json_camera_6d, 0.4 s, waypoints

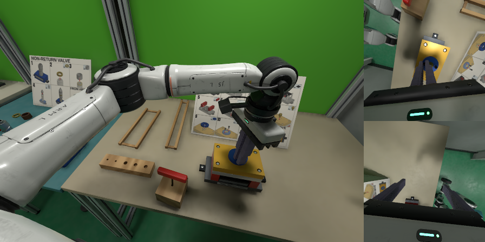R 470 107 308, 0 77 64, -22 63 -75, 128. L 177 113 451, 0 77 64, -22 -62 75, 8. Base. Camera 503, 0 -77 -64
{"right": {"position": [0.470, 0.107, 0.308], "rotation": [0.976, 0.141, -0.166, -0.218, 0.626, -0.749], "gripper": 0.128}, "left": {"position": [0.177, 0.113, 0.451], "rotation": [-0.975, 0.140, -0.172, -0.222, -0.622, 0.750], "gripper": 0.008}, "base": [0.000, 0.000, 0.000]}

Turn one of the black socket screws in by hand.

{"right": {"position": [0.470, 0.107, 0.308], "rotation": [0.976, 0.141, -0.166, -0.218, 0.626, -0.749], "gripper": 0.128}, "left": {"position": [0.177, 0.113, 0.451], "rotation": [-0.953, 0.192, -0.234, -0.302, -0.609, 0.734], "gripper": 0.023}, "base": [0.000, 0.000, 0.000]}
